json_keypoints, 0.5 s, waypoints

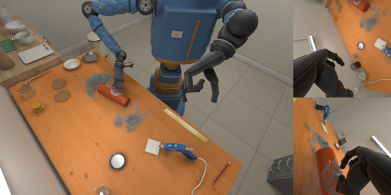R 381 -428 84, 44 -33 -84, 90 24 37, 7, tips 17 30 108, 25 62 109, 6 44 69, -13 41 62. L 712 -97 452, 76 6 -65, 18 94 29, 46, tips 17 -4 123, 27 -88 125, 6 -44 74, -13 -40 66. Camera 958 -276 789, -59 5 -81, 1 100 5
{"right": {"points": [328.5, -388.6, 184.5, 369.2, -431.1, 79.0, 393.1, -424.7, 89.0], "thumb": [17.3, 29.8, 108.0], "index": [25.3, 62.0, 109.0], "middle": [5.6, 44.0, 69.2], "ring": [-13.2, 40.7, 62.2]}, "left": {"points": [621.4, -103.4, 529.5, 718.3, -65.7, 461.1, 706.5, -127.8, 442.0], "thumb": [16.8, -3.6, 123.1], "index": [27.4, -88.4, 124.8], "middle": [5.6, -43.8, 74.5], "ring": [-13.1, -40.1, 66.5]}}

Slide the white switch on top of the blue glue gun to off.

{"right": {"points": [341.7, -399.8, 265.6, 377.4, -433.4, 155.3, 401.7, -428.6, 164.9], "thumb": [17.2, 30.7, 108.0], "index": [24.9, 61.2, 109.0], "middle": [5.6, 44.1, 74.2], "ring": [-13.2, 40.6, 66.5]}, "left": {"points": [621.0, -103.4, 529.2, 717.9, -65.6, 460.8, 706.0, -127.8, 441.6], "thumb": [16.8, -3.3, 123.2], "index": [27.5, -88.2, 124.8], "middle": [5.6, -43.9, 73.4], "ring": [-13.2, -40.1, 66.2]}}
